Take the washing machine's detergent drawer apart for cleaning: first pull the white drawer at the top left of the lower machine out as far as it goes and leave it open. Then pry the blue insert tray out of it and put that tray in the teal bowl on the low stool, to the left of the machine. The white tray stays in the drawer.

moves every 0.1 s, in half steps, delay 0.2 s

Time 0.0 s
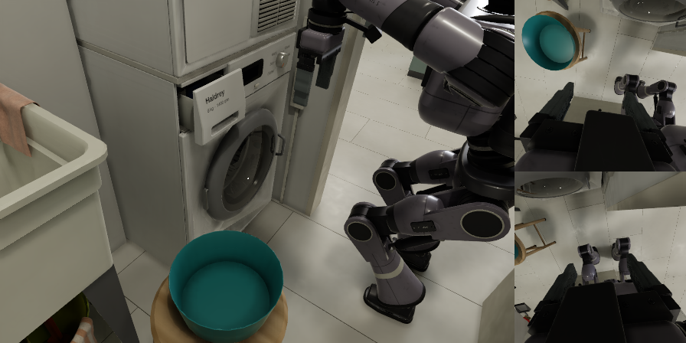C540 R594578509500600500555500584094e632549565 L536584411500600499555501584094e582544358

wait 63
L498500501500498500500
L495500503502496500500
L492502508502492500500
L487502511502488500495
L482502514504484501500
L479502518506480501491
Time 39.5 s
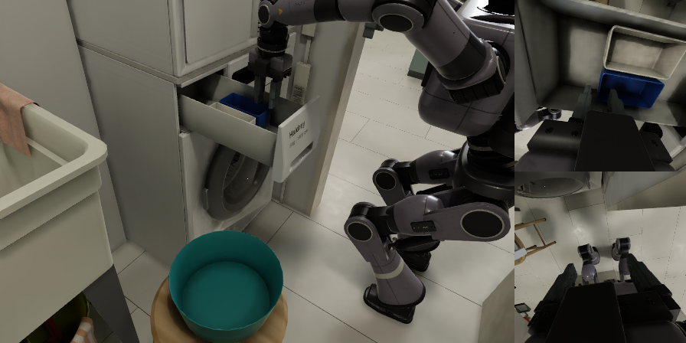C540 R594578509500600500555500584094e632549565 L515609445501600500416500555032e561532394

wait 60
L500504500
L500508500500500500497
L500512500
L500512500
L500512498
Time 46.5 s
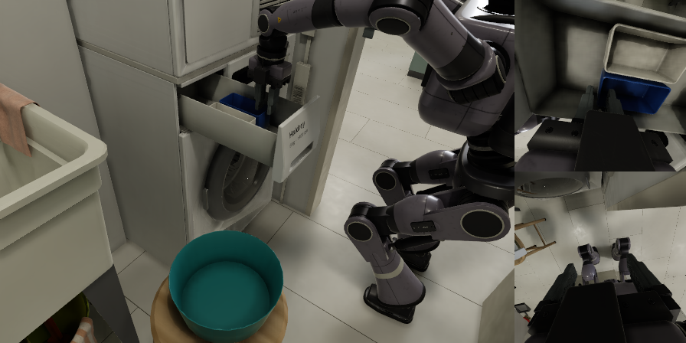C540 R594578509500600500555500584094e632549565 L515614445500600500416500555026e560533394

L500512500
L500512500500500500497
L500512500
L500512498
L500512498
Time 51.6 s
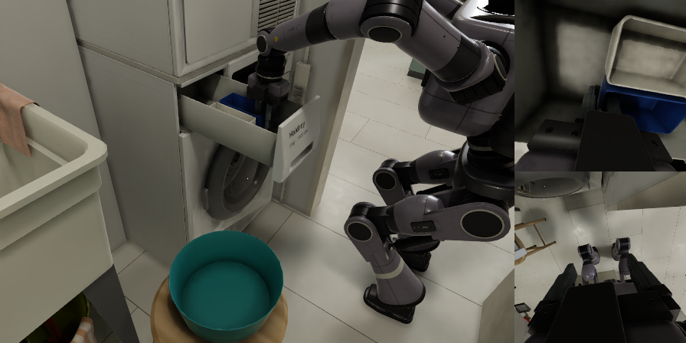C540 R594578509500600500555500584094e632549565 L515624444500600500416500555020e557537396

hold
hold
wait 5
L500498500499500498500
L500496500
L500496502499500498500
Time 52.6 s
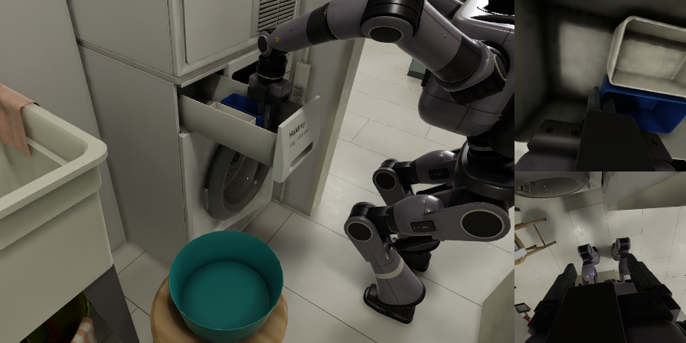C540 R594578509500600500555500584094e632549565 L516624444500600500416500555007e557536395

L500496502499500498500
L500496500497500495500
L498494500497500495500
L498494500497500495500
L500496500
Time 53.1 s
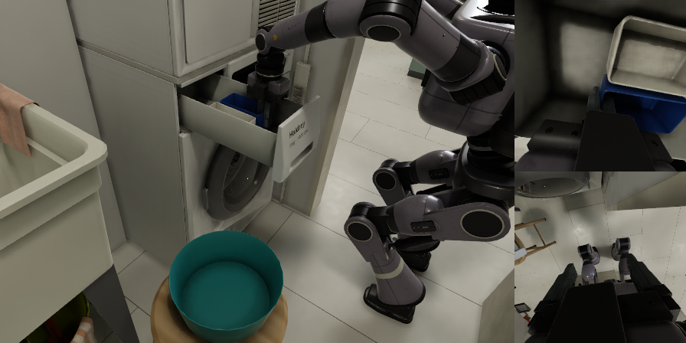C540 R594578509500600500555500584094e632549565 L516623444503600498417504555007e557536397

L500496502497500497500
L500494502497500495500
L500492500
L500492500
L500490500
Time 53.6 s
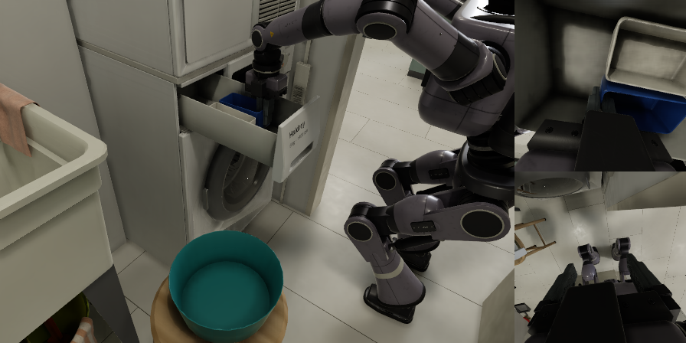C540 R594578509500600500555500584094e632549565 L516621444508600496417509555007e556537399

L498490500
L498490500
L500490500
L502488500
L502488500
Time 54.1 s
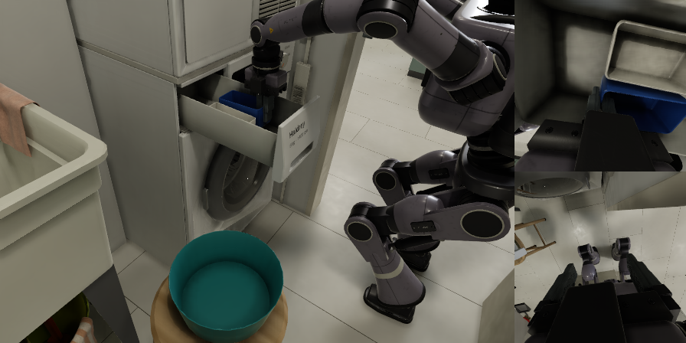C540 R594578509500600500555500584094e632549565 L515619444508600496417509555007e557536398

L500490500
hold
hold
hold
hold
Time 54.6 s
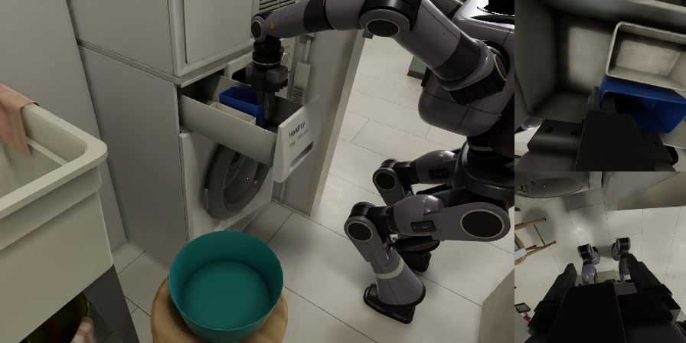C540 R594578509500600500555500584094e632549565 L516617444508600496417509555007e557535398

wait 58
L500496500
L500492500
L500484500
L500478500
L500470500
L500464500e504496493
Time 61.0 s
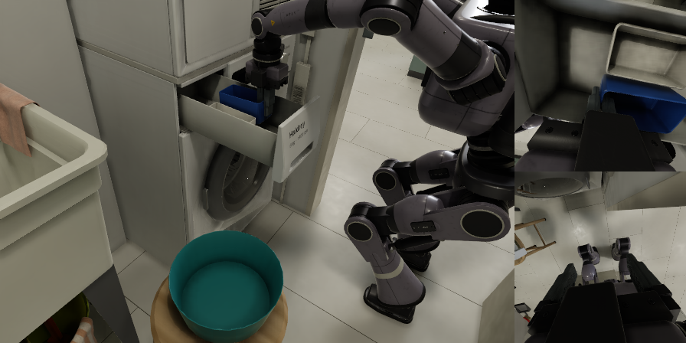C540 R594578509500600500555500584094e632549565 L516614444508600496417509555007e558534398

L500456500e505498487
L500450498e507496489
L500446498e510488494
L501442496e512484494
L499436487
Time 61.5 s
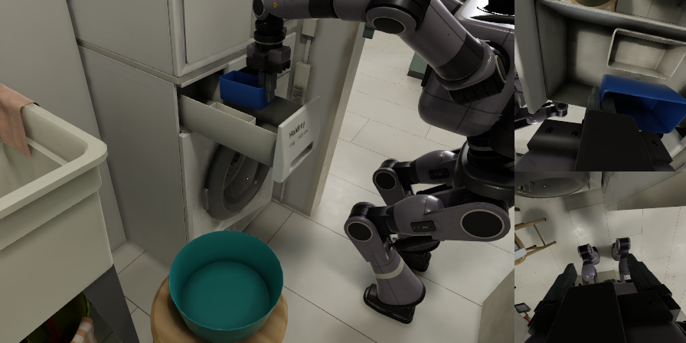C540 R594579509500600500555500584094e632549565 L516603444508600496417509555007e559533396

L494432474500498500500
L488432454500492500500
L482440436500488502500
L481462430500488502500
L482486426500488502500
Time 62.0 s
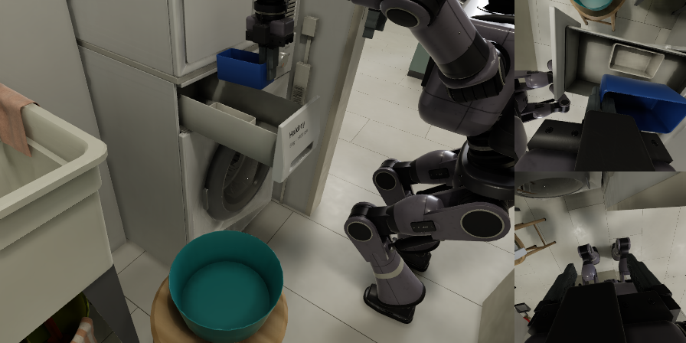C540 R594578509500600500555500584094e632549565 L514586437507600496415508552007e563529392

L481498422500488502500e514508464
L480500415500488502500
L481498414500488502500
L481502412500488502500
L485502412500488502500
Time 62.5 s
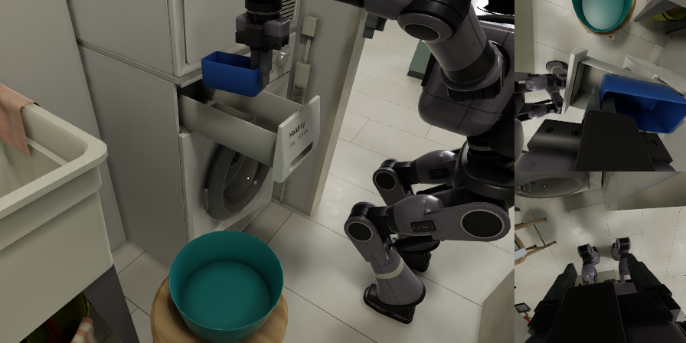C540 R594578509500600500555500584094e632549565 L509583416506600497410506542007e567531382

L491504416500488502500
L493512416500488502500
L495522417500488502500
L499532416500488502500
L501540416500488502500
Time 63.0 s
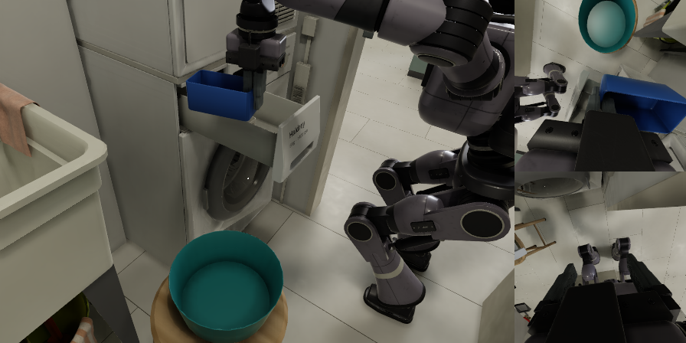C540 R594578509500600500555500584094e632549565 L506585394505600498405505532007e571537372

L502546420500488502500
L503550427500488502500
L505554435500488502500
L507556442500488502500
L511560451500488502500e516548473
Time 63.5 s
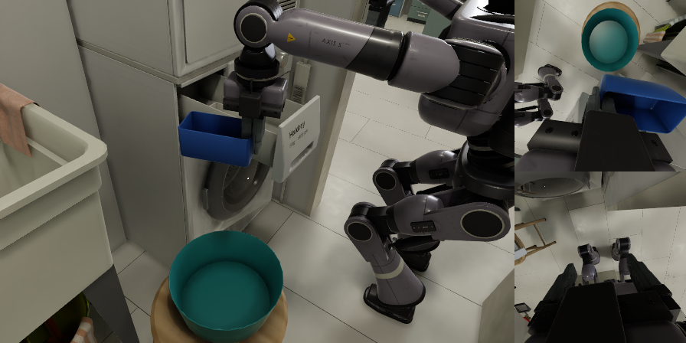C540 R594578509500600500555500584094e632549565 L506596373503600500402503521007e575548362

L512566458500488502500e523524479
L513574462500488502500
L512580464500488502500
L511584470500490502500
L509584478
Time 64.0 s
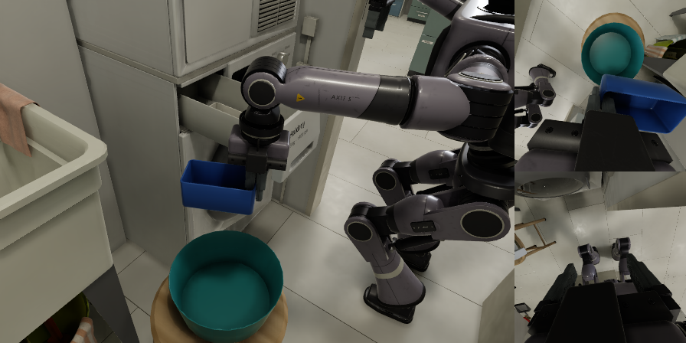C540 R594578509500600500555500584094e632549565 L509614361501600500401501510007e580557356

L506580485500498500500
L504576491
L503572495
L503566497
L500558498
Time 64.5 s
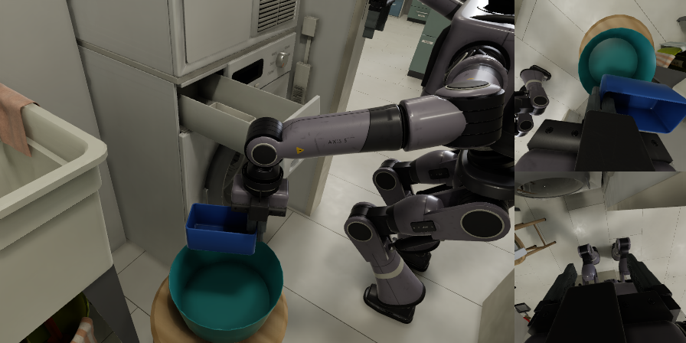C540 R594578509500600500555500584094e632549565 L511637357501600500400501507007e579561355

L500550498
L500544498
L500536498
L500530500
L500524498
